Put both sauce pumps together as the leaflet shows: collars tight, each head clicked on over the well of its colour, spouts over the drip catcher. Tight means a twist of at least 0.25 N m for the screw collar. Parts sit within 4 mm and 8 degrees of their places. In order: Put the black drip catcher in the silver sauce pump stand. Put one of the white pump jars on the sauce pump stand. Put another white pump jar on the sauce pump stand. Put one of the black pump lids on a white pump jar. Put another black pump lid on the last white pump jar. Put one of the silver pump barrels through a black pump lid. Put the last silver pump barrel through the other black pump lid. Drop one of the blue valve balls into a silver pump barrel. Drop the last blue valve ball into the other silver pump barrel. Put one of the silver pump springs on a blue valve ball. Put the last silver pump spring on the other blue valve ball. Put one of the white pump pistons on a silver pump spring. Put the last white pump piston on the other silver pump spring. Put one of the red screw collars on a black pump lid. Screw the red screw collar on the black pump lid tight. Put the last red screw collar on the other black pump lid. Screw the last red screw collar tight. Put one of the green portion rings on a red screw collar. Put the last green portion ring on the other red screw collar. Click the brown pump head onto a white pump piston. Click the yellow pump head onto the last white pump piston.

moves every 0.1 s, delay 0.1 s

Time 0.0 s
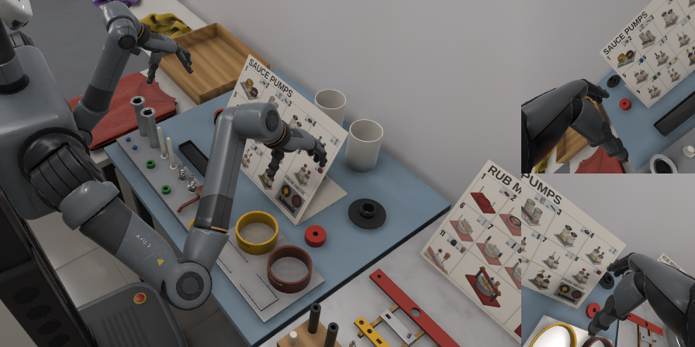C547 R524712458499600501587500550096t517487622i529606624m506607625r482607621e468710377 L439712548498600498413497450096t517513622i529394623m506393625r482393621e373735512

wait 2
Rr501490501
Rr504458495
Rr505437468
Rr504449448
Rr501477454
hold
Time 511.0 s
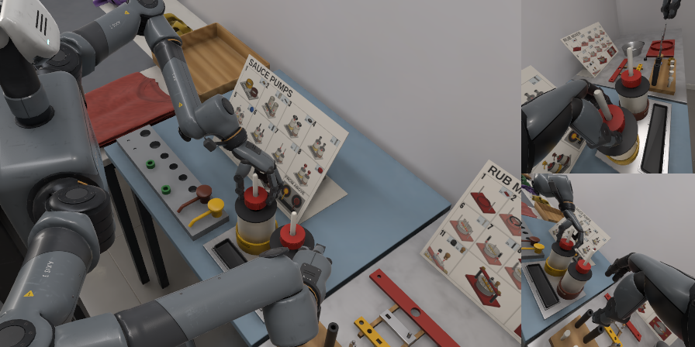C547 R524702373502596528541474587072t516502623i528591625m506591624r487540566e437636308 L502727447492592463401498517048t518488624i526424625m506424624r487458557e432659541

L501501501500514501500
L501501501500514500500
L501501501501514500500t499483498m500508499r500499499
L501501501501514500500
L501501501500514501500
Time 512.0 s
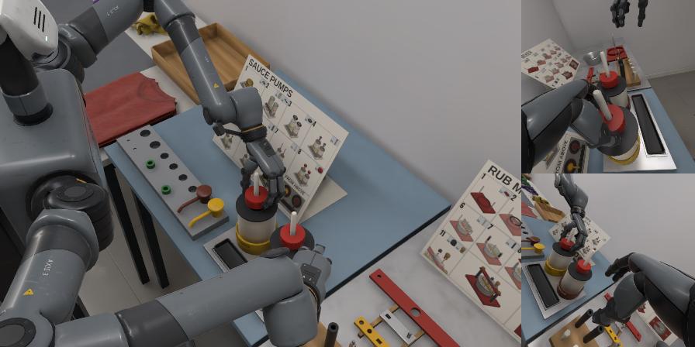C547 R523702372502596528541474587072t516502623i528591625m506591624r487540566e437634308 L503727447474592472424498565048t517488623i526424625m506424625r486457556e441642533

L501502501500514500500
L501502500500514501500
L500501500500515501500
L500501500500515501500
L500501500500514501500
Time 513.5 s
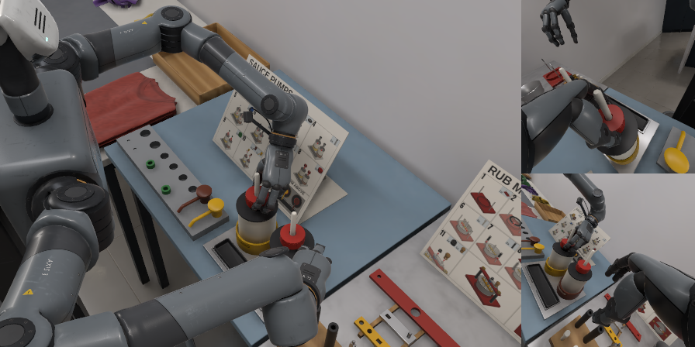C547 R523702373502596528541474587072t516502623i528591625m506591624r487540566e437634308 L504727447462592499493498600048t517488623i526423625m506423625r486457556e453662521

L500501500500514500500
L501501501501512500500
L501501501501508501500
L501501501501504500500
L500502501501502500500
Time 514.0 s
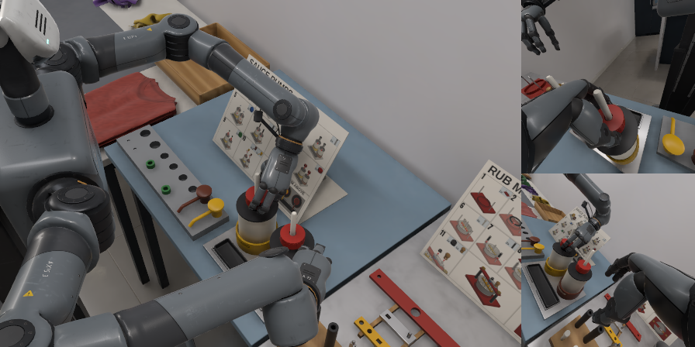C547 R523702373502596528541474587072t516502623i528591625m506591624r487540566e437635308 L504727446462592506512498599048t517488623i526423625m506423625r486457556e457663516

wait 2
Lt501488499i500507499m500506499
Lt500496500i500502500m500502500
Lt500501500i500499500m500499500
Lt500501500i500499500m500499500
Lt500502500i500499500m500498500
Lt500503500i500498500m500498500
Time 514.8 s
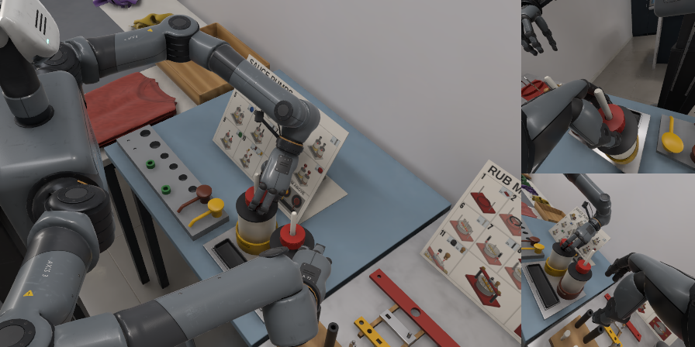C547 R523702373502596528541474587072t516502623i528591625m506591624r487540566e437635308 L504727446463592507513498599052t517490624i526421625m506422625r486457556e457663516

Lt500505500i501493500m500493500r500501502
Lt500508500i501488500m500488500r500501505
Lt500505500m500491500r500501505
Li500496500r500501505
Lr500501505
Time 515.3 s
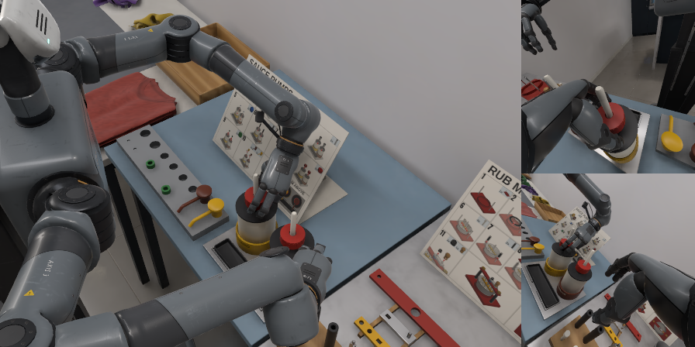C547 R524702373502596528541474588072t516502623i528591625m506591624r487540566e437635308 L504727447462592508513497599070t517497624i528410625m506410625r487458560e457663516

Lr500501505
hold
Lt500499500
hold
L500500500500499500500
L500499501500496500500
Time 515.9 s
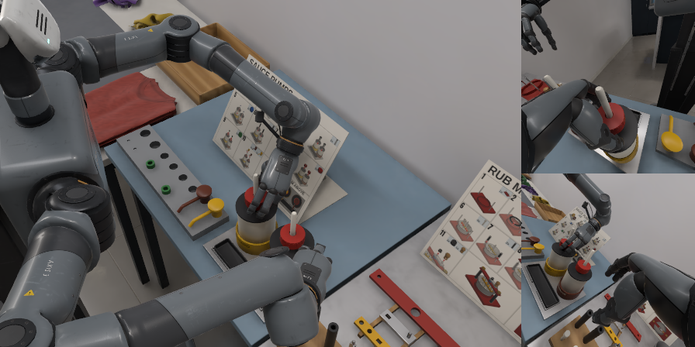C547 R524702373502596528541474587072t516502623i528591625m506591624r487540566e437635308 L504727447462592508513497599071t517497623i528410625m506410625r487459566e457663516

L500499501500492500500
L500500501500487500500
L499500502500484500500
L499500502499482500500
L500499501499482500500e487491518
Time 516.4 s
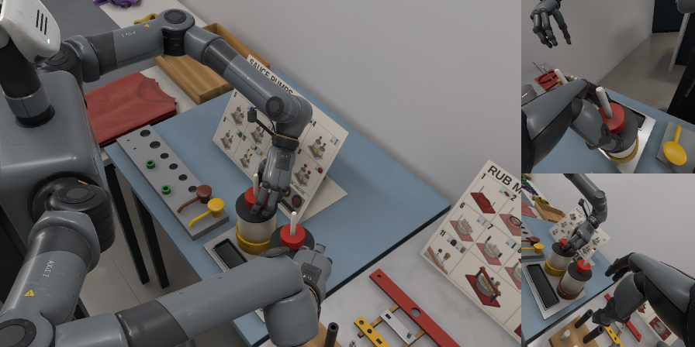C547 R524702373502596528541474587072t516502623i528591625m506591624r487540566e437635308 L504727447462592498489497599070t517496623i528410625m506410625r487459566e452661523

L500500501500482500500
L499499501500482500500
L499500501500481500500
L499499501500481500500
L499501502500482500500e489484510
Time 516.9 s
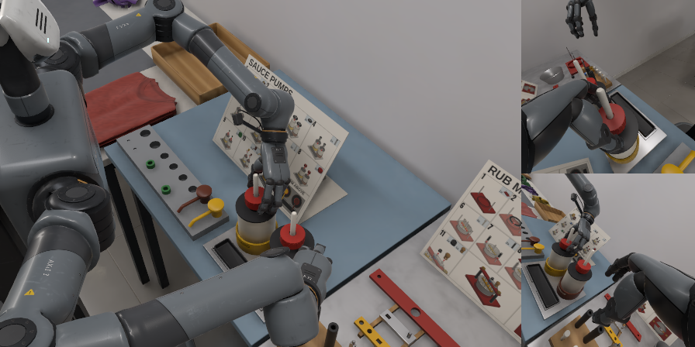C547 R524702373502596528541474587072t516502623i528591625m506591624r487540566e437635308 L504727447464592487459497591070t517496623i528410625m506410625r487459566e447657529

L499501501500482499500
L499500501500482499500
L499500501500482500500
L499500501500482500500
L499500501500482500500
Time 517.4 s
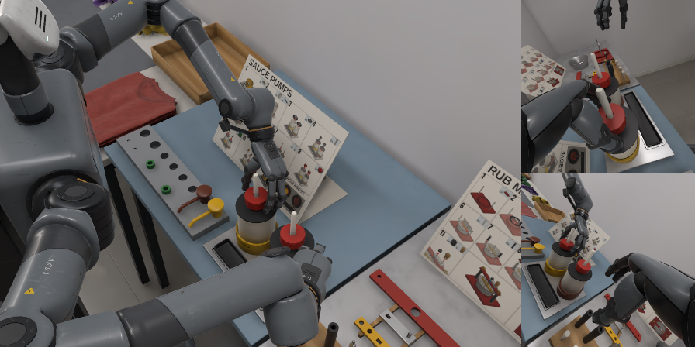C547 R524702373502596528541474588072t516502623i528591625m506591624r487540566e438634308 L503727447471592475431497572070t517496623i528410625m506410625r487459566e441647533

L500500501500484500500
L500500501500486500500e498478493
L498500500500487500500
L497500499500485500500
L498500500499483500500
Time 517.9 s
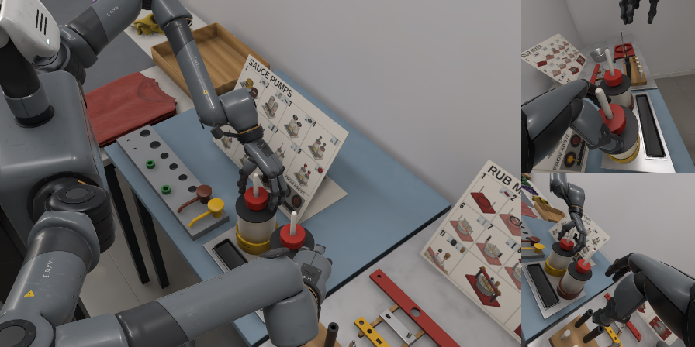C547 R524702372502596528541474587072t516502623i528591625m506591624r487540566e437635308 L502727447479593468412497548070t517496623i528410625m506410625r487459566e438640534

L499500503499481500500
L499499502500481500500
L499499500500481499500
L499500498500482499500
L499500499500482500500
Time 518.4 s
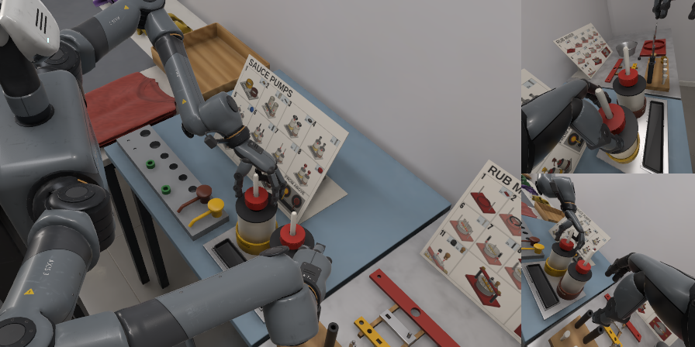C547 R524702373502596528541474587072t516502623i528591625m506591624r487540566e437635308 L502727447492593463401497515070t517496623i528410625m506410625r487459566e432657541

L499500500500482500500
L499500501500482500500e504512497
L499501500500482500500
L499500499500482500500
L499500499500481500500
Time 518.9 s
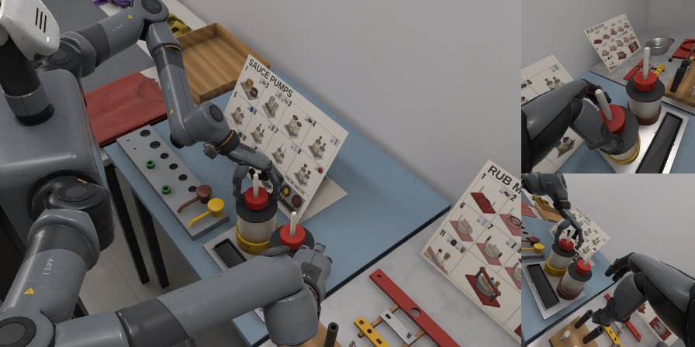C547 R524702373502596528541474588072t516502623i528591625m506591624r487540566e437635308 L502727447505592462402497481070t517496623i528410625m506410625r487459566e434665539

L499500499500481499500e511509492
L499500499500482499500
L499500500500482500500
L499500499501482501500
L499500499501482501500
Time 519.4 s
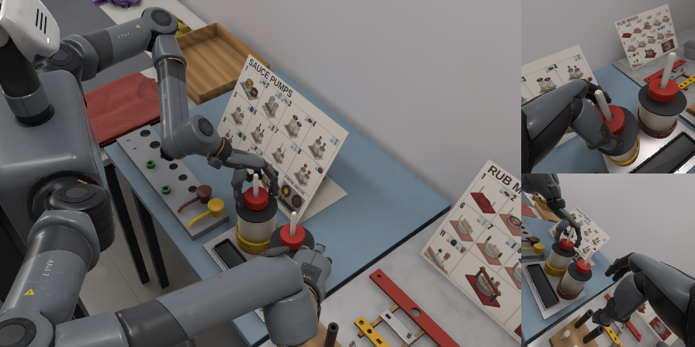C547 R524702373502596528541474588072t516502623i528591625m506591624r487540566e437635308 L502727447517592465413497452070t517496623i528410625m506410625r487459566e439669535

L498501499500483500500
L499501499500485500500e512506487
L499500499501488500500
L499500500501492500500
L499500500500495500500
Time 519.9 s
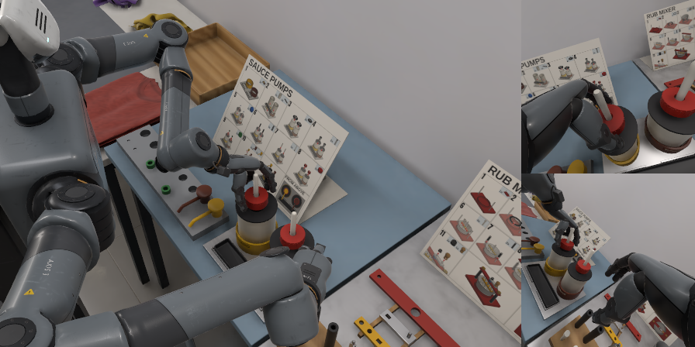C547 R524702373502596528541474587072t516502623i528591625m506591624r487540566e437635308 L501727446525592472430498429070t517496623i528410625m506410625r487459566e446674527

hold
hold
Lt500499500i500499500
Lt500495500i500503500m500505500
hold
Lt500495500m500505500
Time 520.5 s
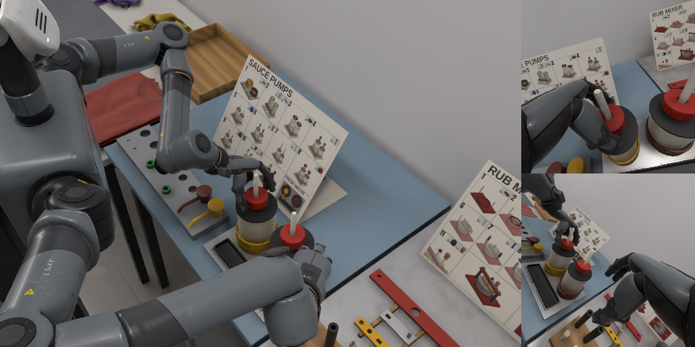C547 R524702373502596528541474587072t516502623i528591625m506591624r487540566e437635308 L501727446526592472431497428064t517493624i527412625m506413625r487459566e447674527

Lt500495500i500503500m500505500
Lt500495500i500503500m500505500
Lt500496500i500503500m500505500
Lt500501500i500503500m500506500
Li500504500m500506500
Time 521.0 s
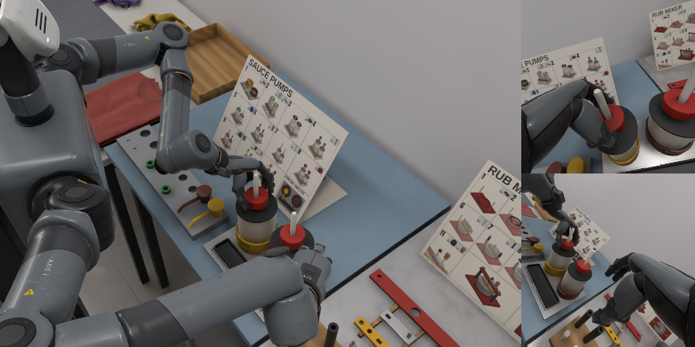C547 R524702373502596528541474587072t516502623i528591625m506591624r487540566e437635308 L501727446526592472431497428055t517489624i527416625m506420625r487459566e447674527

Li500504500m500501500
Li500504499
Li500505499
Li500505500
Li500505500
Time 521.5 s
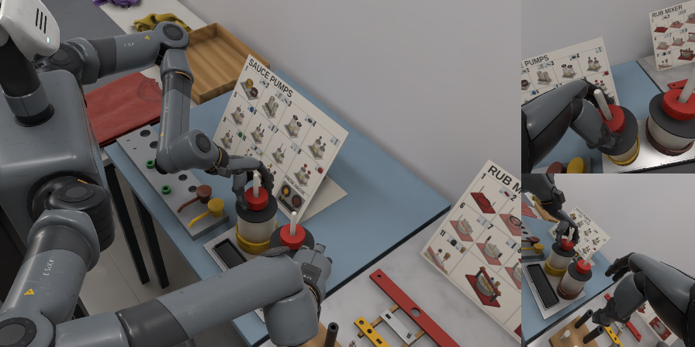C547 R524702373502596528541474587072t516502623i528591625m506591624r487540566e437635308 L501727446526592472431497428052t517491624i526422625m506421625r487459566e447674527

Lt500495500i500501500m500503499
Lt501489499i500503499m500506498r500500498
L500500500500501500500t501483498i500506499m500508498r500500497
L500500500500503500500t501483498i499507499
L500500500500507500500t501483498i499509499m500509498r500500497
L501500501500510500500r500500497
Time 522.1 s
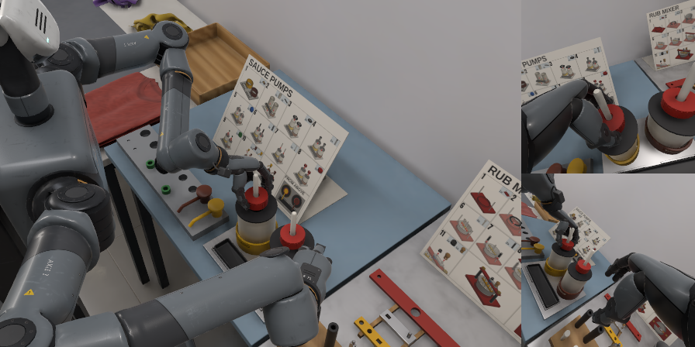C547 R524702373502596528541474587072t516502623i528591625m506591624r487540566e437635308 L501727446525592471429497430049t517488623i526423624m506423624r487459564e446674527

L501500501500513500500
L500501501500514500500r500500497
L500501501500514500500e489490512
L500501501500514500500
L500501501500514500500r500499498
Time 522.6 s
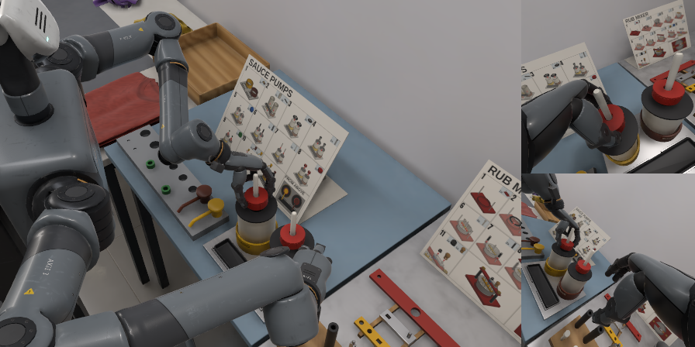C547 R524702373502596528541474588072t516502623i528591625m506591624r487540566e437634308 L501727447517593466414498449048t517488623i526423624m506423624r487459559e441670533

L501501501499514500500
L501501501499514500500
L501501501500514500500t500483498r500499498
L501500501500514500500
L501500501500514500500e493489506
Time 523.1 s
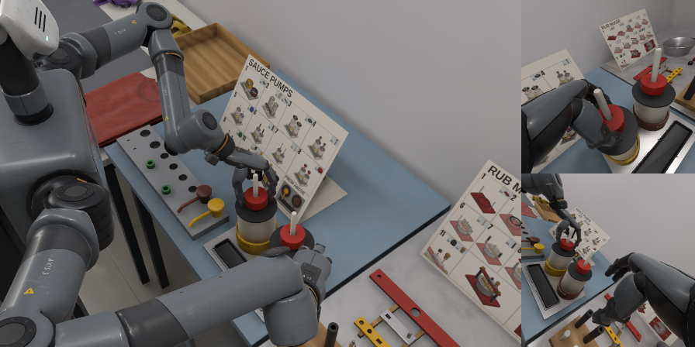C547 R524702373502596528541474587072t516502623i528591625m506591624r487540566e437634308 L502727447507592463403498476048t517488623i526423624m506423624r486458556e435666538

L501501501500514500500
L501500501500514500500
L501500501500514500500
L501500501500514500500
L501500501500514500500
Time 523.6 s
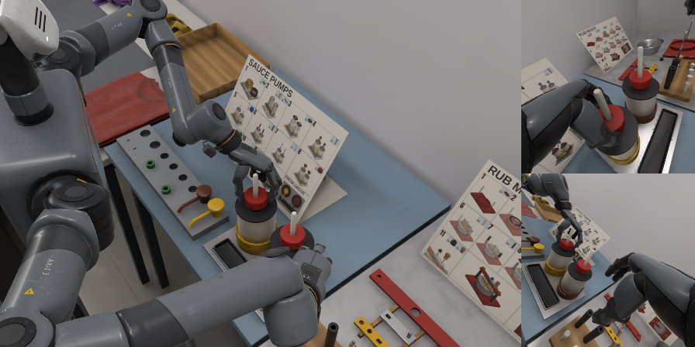C547 R524702373502596528541474587072t516502623i528591625m506591624r487540566e437634308 L502727447497593462400498502048t517488623i526423624m506423624r486457556e432661541

L501501501500514500500
L501501501500514501500
L501501501500514501500
L501501501500514500500t499484498e505479496
L501501501500514500500
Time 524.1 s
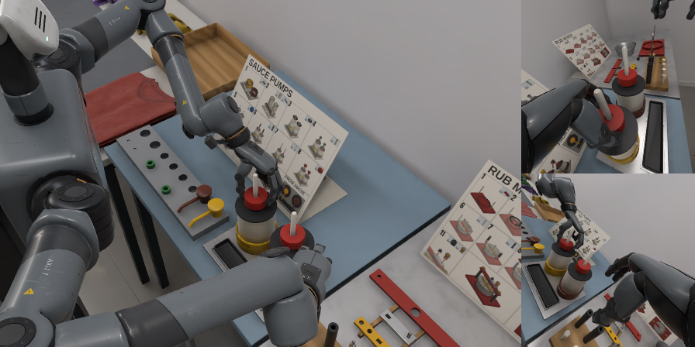C547 R524702373502596528541474587072t516502623i528591625m506591624r487540566e437634308 L502727447488592464403497525048t517488623i526423624m506423624r486457556e433655540

L501501501500514501500
L501501501500514501500
L501501500500514500500
L501501500500512500500
L501501501501511500500e514464474
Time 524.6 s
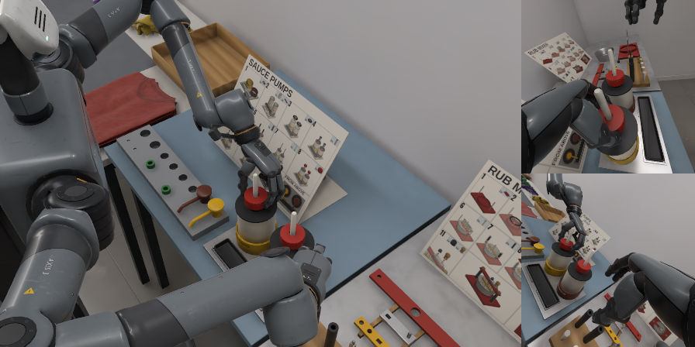C547 R524702373502596528541474587072t516502623i528591625m506591624r487540566e438634308 L502727447479592468414498551048t517488623i526423624m506423624r486457556e439638533

L503501502502510500500
L502501501501510500500e507496491
L500502499500511501500
L499501500500512501500
L500501502500514500500
